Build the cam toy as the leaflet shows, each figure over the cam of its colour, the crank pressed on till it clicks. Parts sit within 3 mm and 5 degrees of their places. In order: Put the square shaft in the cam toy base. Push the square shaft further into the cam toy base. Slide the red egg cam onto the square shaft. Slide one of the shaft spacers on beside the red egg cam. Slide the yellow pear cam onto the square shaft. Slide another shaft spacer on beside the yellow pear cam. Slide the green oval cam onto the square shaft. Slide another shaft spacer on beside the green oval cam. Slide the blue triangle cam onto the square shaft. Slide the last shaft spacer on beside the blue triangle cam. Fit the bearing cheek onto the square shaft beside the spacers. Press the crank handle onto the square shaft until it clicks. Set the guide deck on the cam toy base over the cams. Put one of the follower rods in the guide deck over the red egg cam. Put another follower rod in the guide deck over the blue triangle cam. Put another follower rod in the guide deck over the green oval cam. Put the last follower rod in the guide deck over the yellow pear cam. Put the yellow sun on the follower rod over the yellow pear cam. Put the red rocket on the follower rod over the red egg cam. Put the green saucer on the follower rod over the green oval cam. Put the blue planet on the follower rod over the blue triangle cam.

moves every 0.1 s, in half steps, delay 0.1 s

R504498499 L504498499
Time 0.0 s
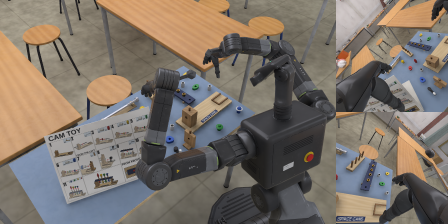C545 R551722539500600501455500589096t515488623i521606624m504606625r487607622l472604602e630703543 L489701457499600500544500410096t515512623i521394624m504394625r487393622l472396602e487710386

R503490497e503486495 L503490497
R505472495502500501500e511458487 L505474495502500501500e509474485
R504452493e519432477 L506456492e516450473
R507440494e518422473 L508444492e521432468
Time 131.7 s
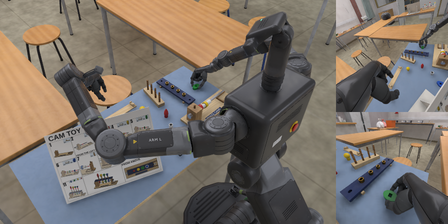C545 R538780576469582452415499553015t515525624i515566625m506544571r490540563l479540557e626695556 L432708477533594502505500400023t515479624i515427625m506457574r490460566l478461560e456685392

R501448498t500503500m500500497l500500498
R501464498r500501498l500501498
Rt500504500i500495499
R502498500
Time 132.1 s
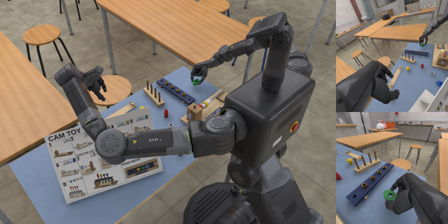C545 R538771576469582452415498553016t515525624i515567625m506544568r490540560l479540555e628688556 L432707477533594502505500400023t515479624i515427625m506457574r490460566l478461560e456685392

hold
Rt501506499i501494499
R504494499504494501500
R510490500511480503500
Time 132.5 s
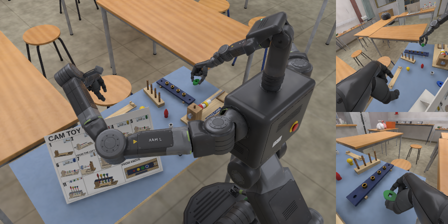C545 R538772576469582452415499553015t515525624i515567625m506544567r490541560l478541554e628688556 L432708477533594502505500400023t515479624i515427625m506457574r490460566l478461560e456685392

R516488500518470506500
R520488499520466507500
R520488499520466505500
R520488499520466505500
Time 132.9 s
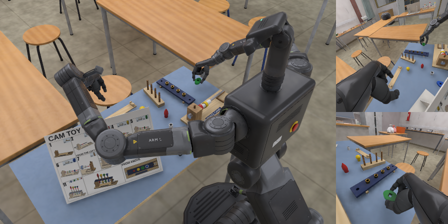C545 R541770576475586457407491536015t516525624i515567625m506544567r490541560l478541554e630689556 L432708477533594502505500400023t515479624i515427625m506457574r490460566l478461560e456685392

R518488498520468507500
R518490498518468508500
R518490498518466508500
R518490498520466507500
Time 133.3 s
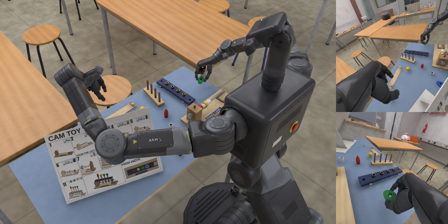C545 R545768577480591464402483511015t516525624i515567625m506544567r490541560l478541554e632689556 L432708477533594502505500400023t515479624i515427625m506457574r490460566l478461560e456685392

R520490497521468509500
R519488495519468510500
R518490491519468510500
R517490487519468510500
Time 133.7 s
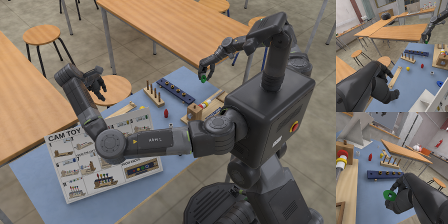C545 R548766577482595473404477485015t516525624i515567625m506544567r490541560l478541554e633690555 L432708477533594502505500400023t515479624i515427625m506457574r490460566l478461560e456685392

R519494485519466512500
R519494487517466512500
R519494487517468512500
R521494484517468512500e512494497
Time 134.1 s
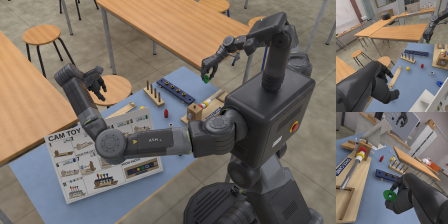C545 R552765575479596482413474459015t516525624i515567625m506544567r490541560l478541554e636690555 L432708477533594502505500400023t515479624i515427625m506457574r490460566l478461560e456685392

R521496484517468512500e510494498
R519496487518468514500
R519496487518468514500
R521494484518468514500
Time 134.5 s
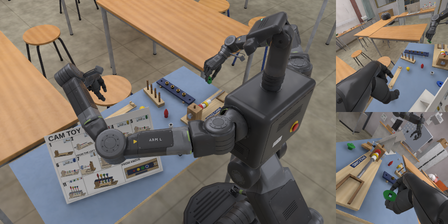C545 R555765572474596490427473437015t516525624i515567625m506544567r490541560l478541554e638690555 L432708477533594502505500400023t515479624i515427625m506457574r490460566l478461560e456685392

R519494485518470514500
R521496484516468515500
R519496485516468515500
R519496487516468515500
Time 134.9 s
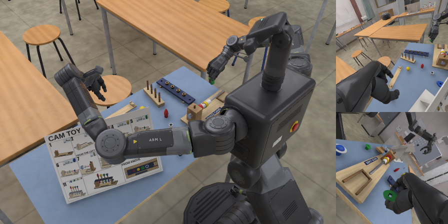C545 R559764570465594495447476419015t516525624i515567625m506544567r490541560l478541554e641690554 L432708477533594502505500400023t515479624i515427625m506457574r490460566l478461560e456685392

R519496487517468516500
R519496487517468516500
R519494487515468517500
R521496486515468517500
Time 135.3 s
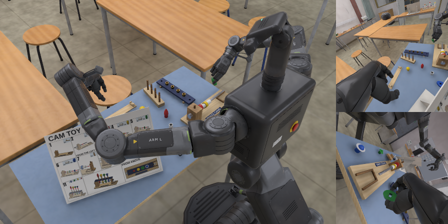C545 R562763567456590497470482406015t516525624i515567625m506544567r490541560l478541554e644690553 L432708477533594502505500400023t515479624i515427625m506457574r490460566l478461560e456685392

R519498487515468517500
R519498487515468517500
R520496489513468517500
R520496489513470517500
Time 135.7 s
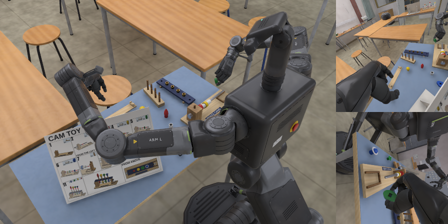C545 R565762564446584495494490401015t516525624i515567625m506544567r490541560l478541554e646690552 L432708477533594502505500400023t515479624i515427625m506457574r490460566l478461560e456685393

R520496489513470517500
R522496488513468517500
R520496489513466519500
R520496489511466520500
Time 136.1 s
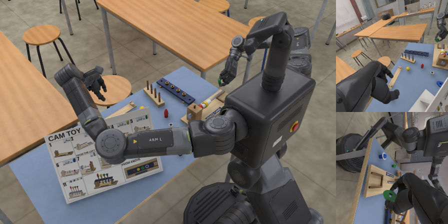C545 R569762562437577489517500402015t516525624i515567625m506544567r490541560l478541554e649690551 L432708477533594502505500400023t515479624i515427625m506457574r490460566l478461560e456685393

R520496489511468518500i500495499e506494499
R520498489511468518500e504494499
R520498489509468520500
R520498489509468520500
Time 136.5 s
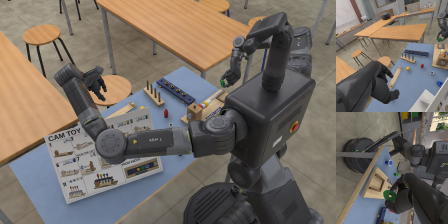C545 R573761559431569479539512409015t516525624i515567625m506544567r490541560l478541554e650690551 L432708477533594502505500400023t515479624i515427625m506457574r490460566l478461560e456685393

R520496489509468518500
R517496487509466518500
R517498487509466518500
R520498489509468518500
